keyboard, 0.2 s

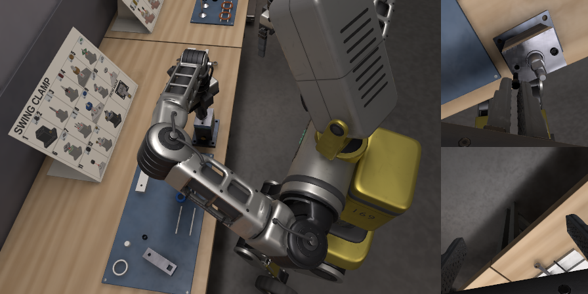R 150 664 765, 0 100 0, -65 0 -76, 110. L -76 743 548, 0 100 0, 73 0 68, 9. Base. Camera 898, -2 87 50, 100 2 0

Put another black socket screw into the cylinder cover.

L> d1 w1 x9
